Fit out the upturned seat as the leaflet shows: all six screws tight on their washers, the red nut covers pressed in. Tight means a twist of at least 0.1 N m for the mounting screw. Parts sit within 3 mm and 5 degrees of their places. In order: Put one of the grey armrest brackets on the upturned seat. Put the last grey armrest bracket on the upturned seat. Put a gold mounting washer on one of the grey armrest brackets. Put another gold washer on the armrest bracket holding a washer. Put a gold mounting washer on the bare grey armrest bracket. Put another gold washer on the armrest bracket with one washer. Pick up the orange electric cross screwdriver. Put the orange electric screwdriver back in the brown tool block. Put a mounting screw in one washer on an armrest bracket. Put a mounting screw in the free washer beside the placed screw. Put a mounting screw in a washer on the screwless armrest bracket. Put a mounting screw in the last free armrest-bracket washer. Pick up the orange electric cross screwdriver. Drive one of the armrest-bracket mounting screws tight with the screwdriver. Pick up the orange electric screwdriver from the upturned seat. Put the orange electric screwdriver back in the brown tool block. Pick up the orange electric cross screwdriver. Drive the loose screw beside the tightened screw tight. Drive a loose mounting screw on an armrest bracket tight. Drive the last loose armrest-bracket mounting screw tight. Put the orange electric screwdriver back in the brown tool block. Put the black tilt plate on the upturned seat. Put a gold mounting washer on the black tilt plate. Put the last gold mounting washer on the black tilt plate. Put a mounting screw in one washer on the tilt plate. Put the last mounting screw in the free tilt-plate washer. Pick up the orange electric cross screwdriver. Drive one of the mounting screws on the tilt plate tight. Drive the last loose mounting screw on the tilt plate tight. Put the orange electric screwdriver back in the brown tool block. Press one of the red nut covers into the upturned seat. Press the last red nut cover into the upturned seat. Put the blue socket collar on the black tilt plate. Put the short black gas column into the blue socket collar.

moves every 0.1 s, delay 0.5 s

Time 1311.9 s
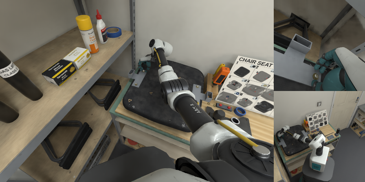C551 R510639414493600499415495553023t515528624i524565625m506566625r490541565l478540558e535590323 E480550

hold
R499496498t500493500i500507500m500506500
R500489498t500481500i500519500m500518500
R502480497t500479500i500521500m500521500
R508469497500503500500
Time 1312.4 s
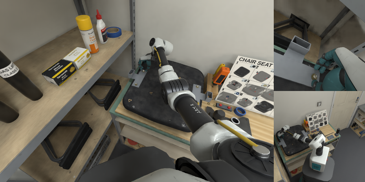C551 R510637414493600499415495553023t515528624i524565625m506566625r490540566l478539559e535590323 E480550

R515464496500507499500
R524466496500512499500
R531471496500515499500
R534477495500517499500
R535479495500518499500
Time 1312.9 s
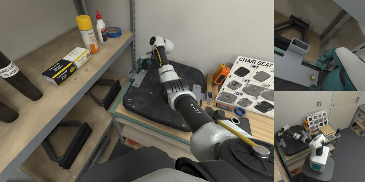C551 R511634414493600499416495553053t515513624i524581625m506581625r490541566l479539559e536591323 E480550

R535481495499518499500
R535482495499518499500
R534483496499518499500
R534483497500517499500
